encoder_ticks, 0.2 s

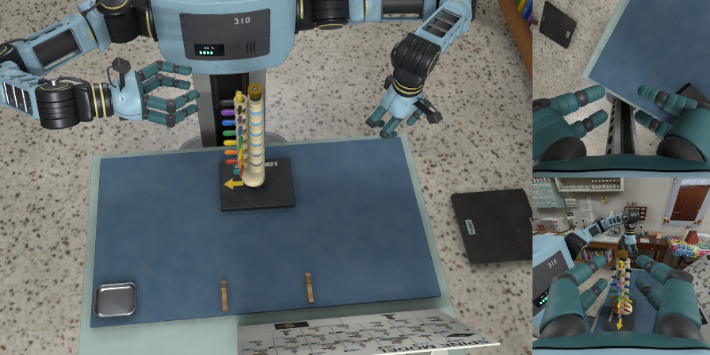R joints 89 60 -62 104 -18 65 -146, 397 -76 388, -20 97 -15, 98 21 1, 39, tips 19 -28 131, 19 28 131, -19 28 131, -19 -28 131. L joints 144 84 -121 122 -73 107 -16, 356 346 180, 0 0 -100, 57 -82 0, 35, tips 18 25 110, 19 -25 110, -19 -25 109, -19 25 109. Torso joints 614. Base. Camera 1106 1 1219, -53 5 -85, 8 100 1
3058,2731,1348,3228,1843,2792,385,39,19,-28,131,19,28,131,-19,28,131,-19,-28,131,3691,3005,669,3436,1216,3262,1864,35,18,25,110,19,-25,110,-19,-25,109,-19,25,109,614,0,0,2048

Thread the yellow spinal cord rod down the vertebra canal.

3060,2742,1362,3187,1854,2847,384,39,19,-28,131,19,28,131,-19,28,131,-19,-29,131,3691,3005,669,3435,1215,3262,1863,35,19,25,110,19,-25,109,-19,-25,110,-19,24,109,614,0,0,2048
